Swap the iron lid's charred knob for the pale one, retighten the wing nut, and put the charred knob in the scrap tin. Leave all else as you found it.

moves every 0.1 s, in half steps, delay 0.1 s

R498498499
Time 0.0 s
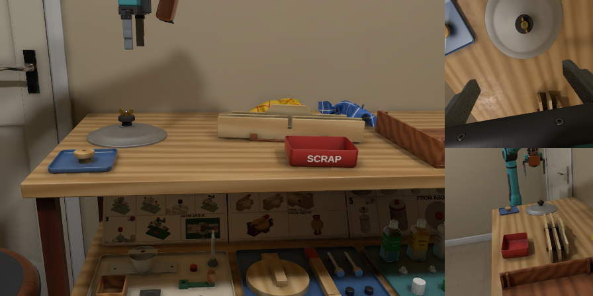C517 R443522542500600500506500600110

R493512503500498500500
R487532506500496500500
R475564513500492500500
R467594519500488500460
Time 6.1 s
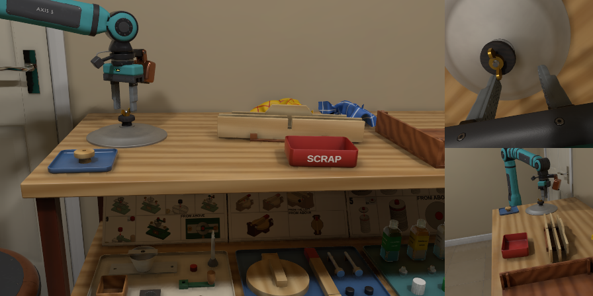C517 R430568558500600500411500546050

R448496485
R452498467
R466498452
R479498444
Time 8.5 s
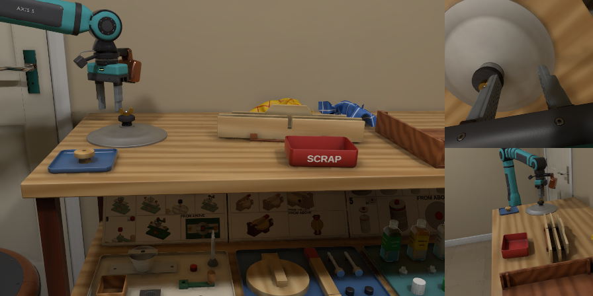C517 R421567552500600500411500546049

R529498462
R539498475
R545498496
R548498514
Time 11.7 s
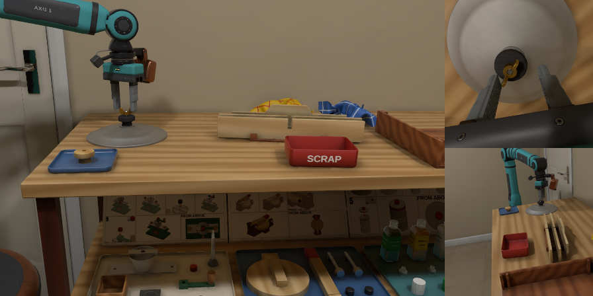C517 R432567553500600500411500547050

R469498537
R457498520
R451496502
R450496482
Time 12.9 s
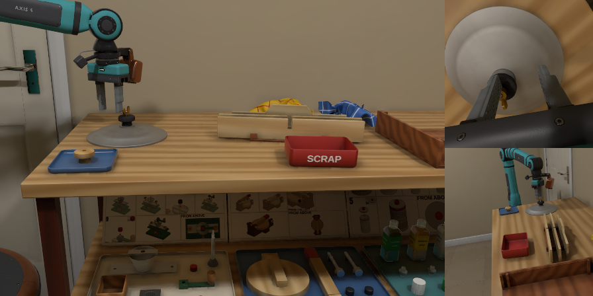C517 R424567547500600500411500546049

R548498514
R541498533
R530496545
R510496554
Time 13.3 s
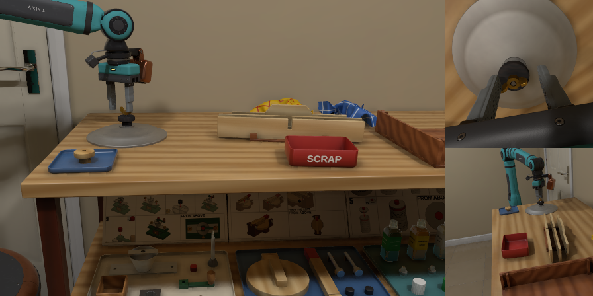C517 R431566549500600500411500546049

R493498552
R497500524
R509502489
R516508463
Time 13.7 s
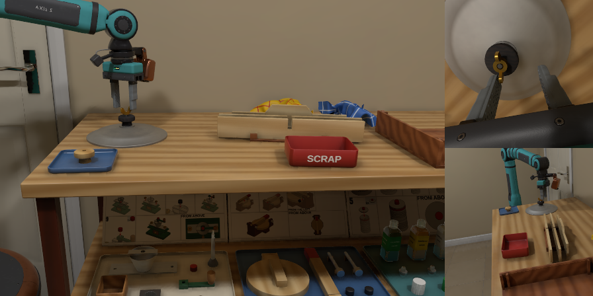C517 R431567555500600500411500546050

R510514454
R502512463
R498506477
hold
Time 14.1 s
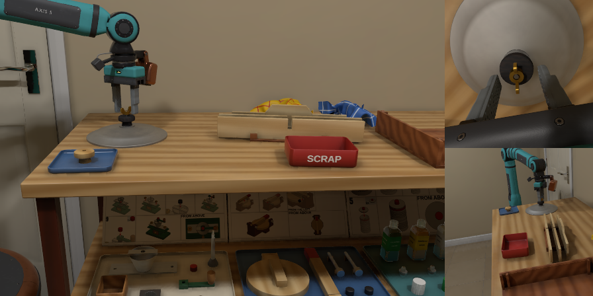C517 R433569550500600500411500546050

hold
hold
R498498499500500500460
R498498499500500500460
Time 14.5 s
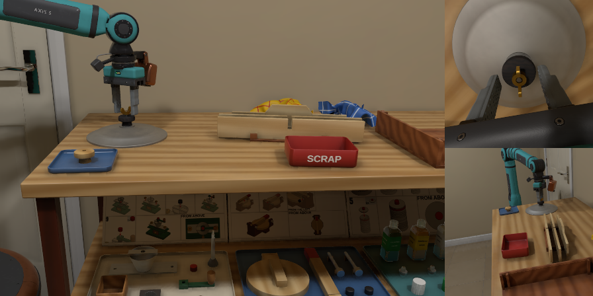C517 R433569549500600500411500546050

R498498499500500500460
R498498499500500500473
hold
hold
R498498499500490500500
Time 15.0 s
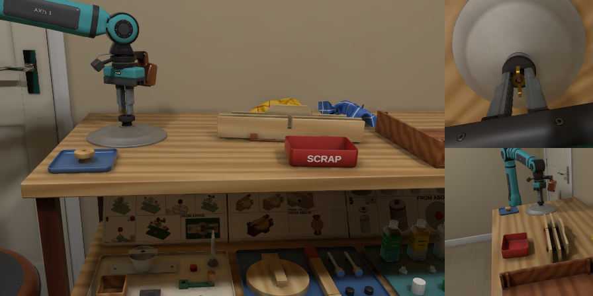C517 R433569549500600500411500546016

R498496499500476500500
R498494499500462500500
R498492499500454500500
R498492499500458500500
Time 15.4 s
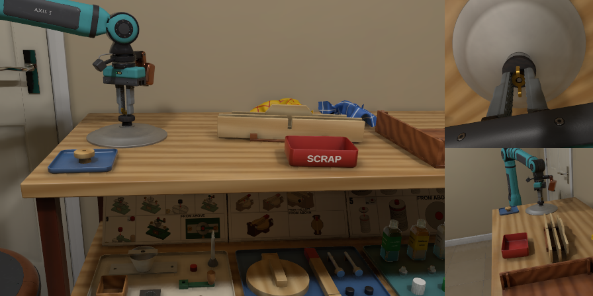C517 R433569549500600500406500535016

hold
hold
hold
hold
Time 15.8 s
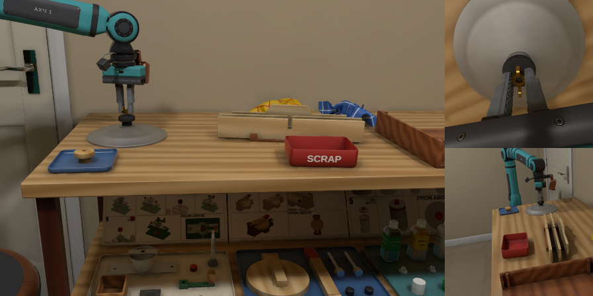C517 R433568549500600500402500520016

hold
R498476499
R499458497
R511446483
R528450463
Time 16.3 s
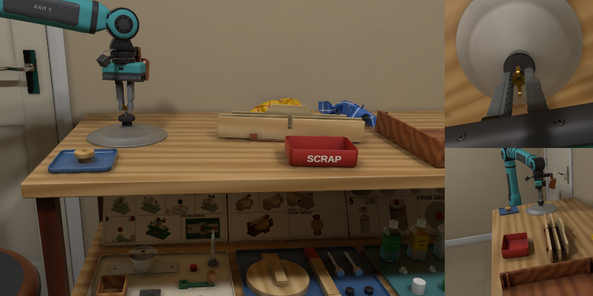C517 R434565549500600500402500520016

R552468438
R570486417
R581500402
R586510396
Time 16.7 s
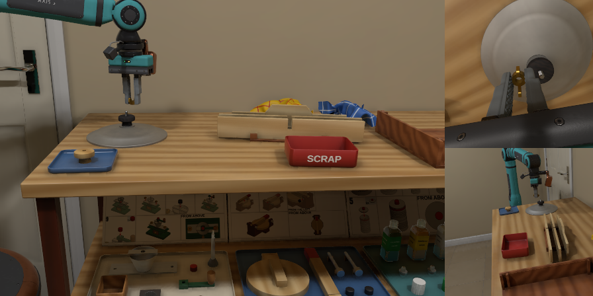C517 R442560540499600500402499520016

R583530399
R578552405
R561580423
R543600444
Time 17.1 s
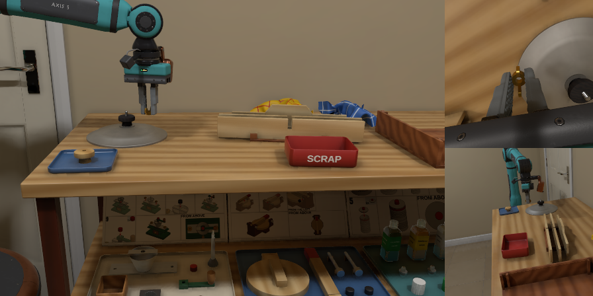C517 R455565525499600500402499520016

R524602466
R511592483
R503570492
R499548497
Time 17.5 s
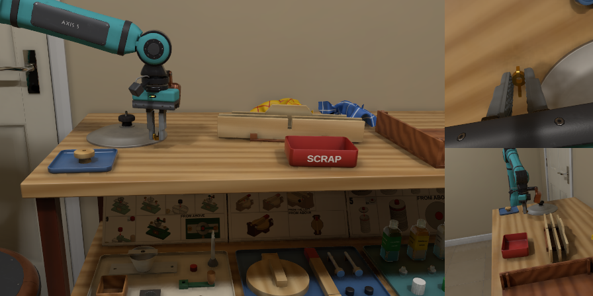C517 R459581519499600500402499520016

R498528499
hold
hold
hold
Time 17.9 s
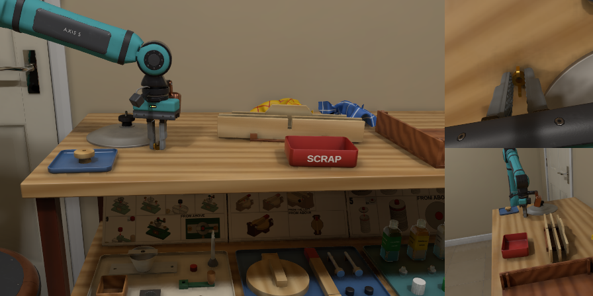C517 R459586519500600500402500520016

hold
hold
R497500501500500500519
hold
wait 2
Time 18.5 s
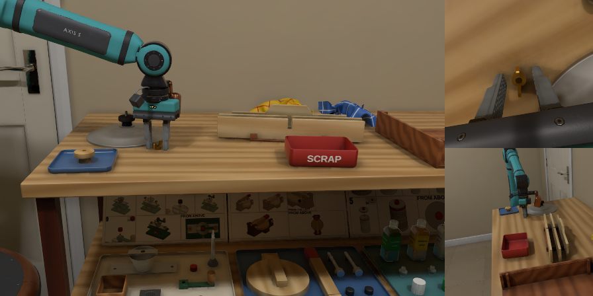C517 R459586519500600500402500520035

R498494499
R498474499
R497448501
R495414504
R487388513
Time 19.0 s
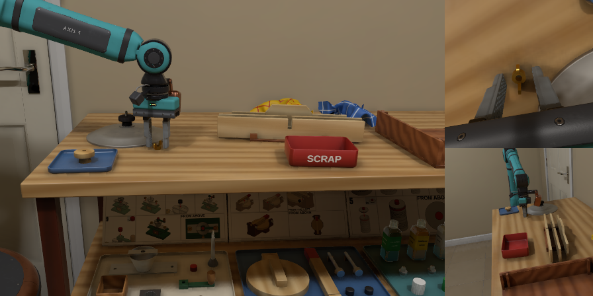C517 R459583519500600500402500520035

R467386536
R444400562
R423434586
R409462601500500500528
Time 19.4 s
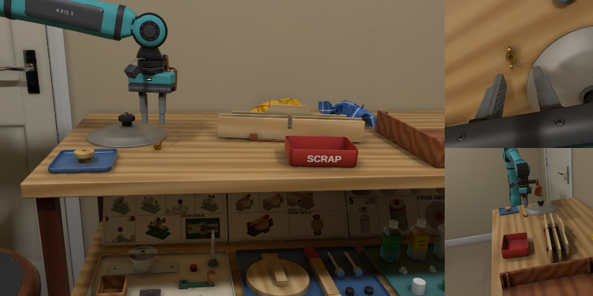C517 R456567523500600500402500520035

R403484607
R405492608
R417498592
R435498572
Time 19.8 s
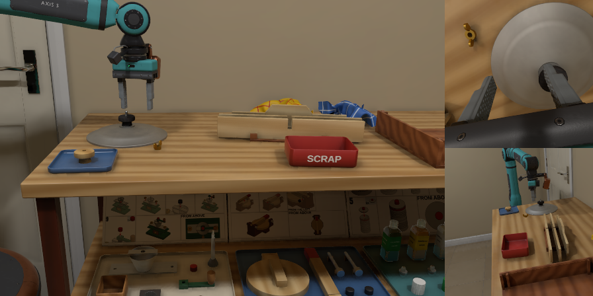C517 R442563539500600499402500520063

R458500544
R476498523
hold
hold
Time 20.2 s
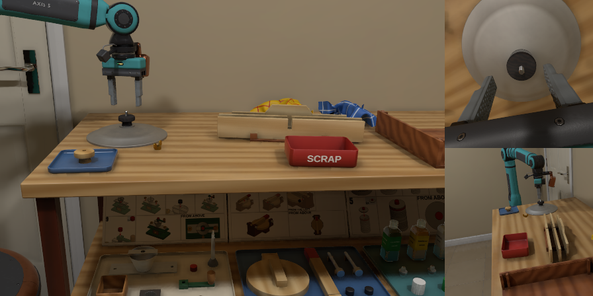C517 R434563548500600499402500520063

hold
hold
R499512502
R498528503
R498546503
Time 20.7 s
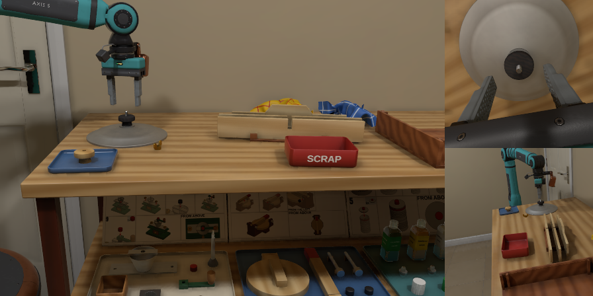C517 R433563549500600500402500520063

R499556502
R497554501
R498546499
hold
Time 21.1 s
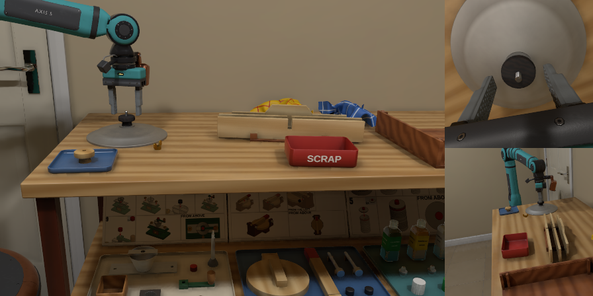C517 R433571549500600500402500520063

R498514499
hold
hold
hold
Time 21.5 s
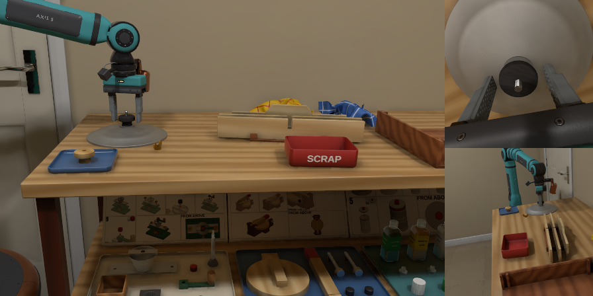C517 R433575549500600500402500520063

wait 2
R498496496501500498460
R498496496501500498460
R498496496500500500460
R498498499500500500490
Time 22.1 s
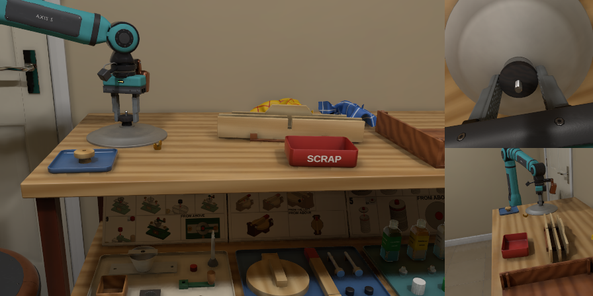C517 R433575549500600500402500520045

R498498499500500500490
R498498499500500500490
hold
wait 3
R498476499
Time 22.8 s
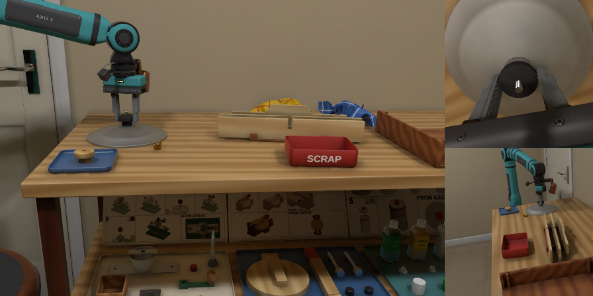C517 R433575549500600500402500520045

R498454499
R498428499
R499412497
R508406495500502500500
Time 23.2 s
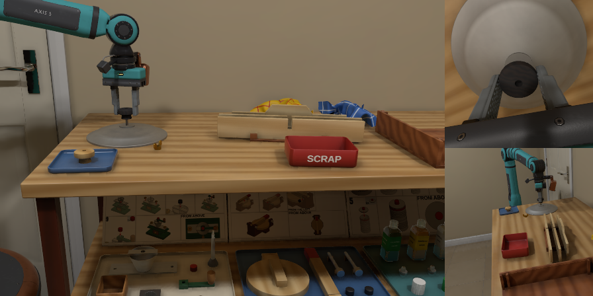C517 R433568549500600500402500520045

R522410488500508500500
R556430476501520498500
R588454463500532496500
R616476453502540494500
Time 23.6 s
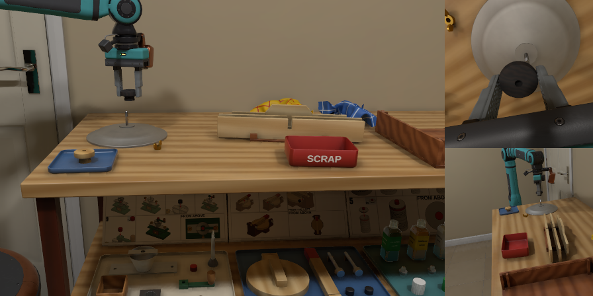C517 R438555547500600500403500526045

R630490445500546493500
R636496442501548491500
R636498442501550491500
R636498442502550489500
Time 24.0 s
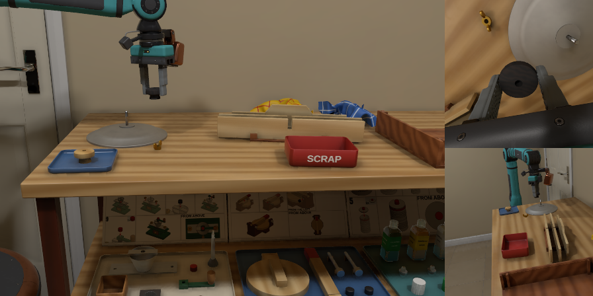C517 R458553539503600501412503548045

R638498441502550489500
R639498442502548489500
R639498442504548490500
R639498442504548490500
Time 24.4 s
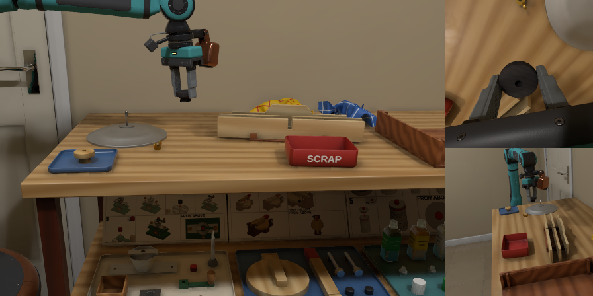C517 R480553531508600500428505570045

R639498442504550490500
R639498442505550489500
R639498442505548489500
R639498442506548490500
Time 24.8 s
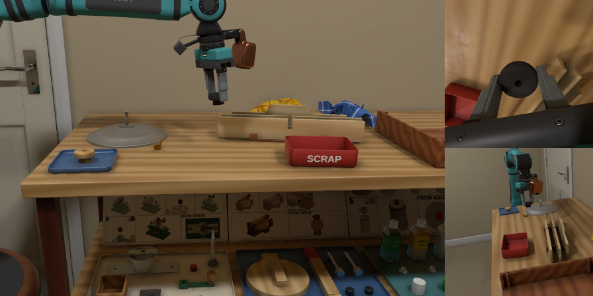C517 R502553523513599500450506586045

R639498442506548490500
R639498442506548490500
R636500442508548491500
R635506444508546491500
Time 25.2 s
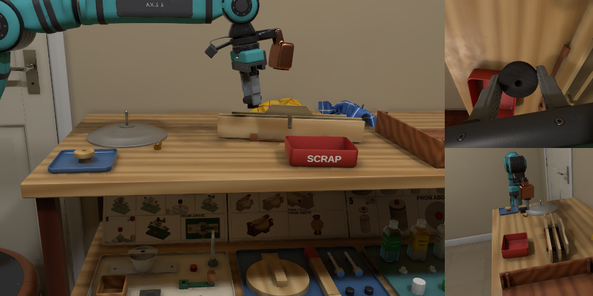C517 R524553514517599500474504596045

R634516443507542493500
R629534447506534494500
R616550453505526496500
R591556461504518498500
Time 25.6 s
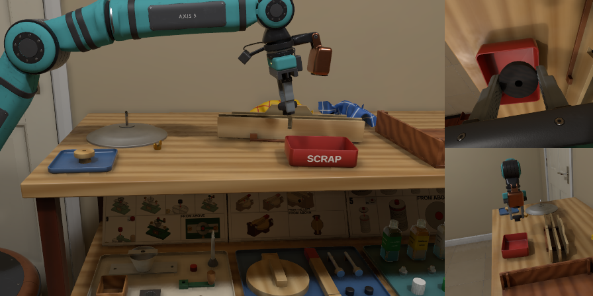C517 R545556506520598500495501600045

R566550471
R540532483
R519516493
hold
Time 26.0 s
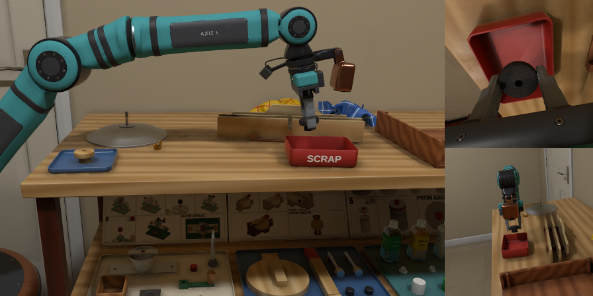C517 R555564501521598500501500600045

hold
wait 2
R491520499
R484542499
R484568499
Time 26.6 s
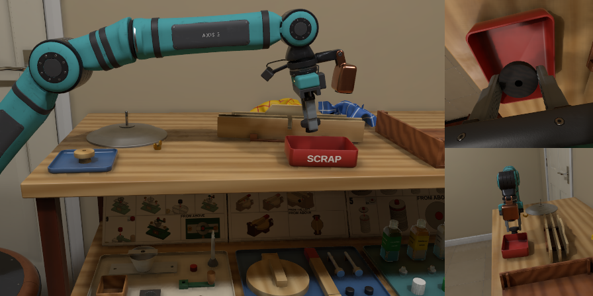C517 R556565501521598500501500600045

R488580500
R496576500
R498562499
R498536499
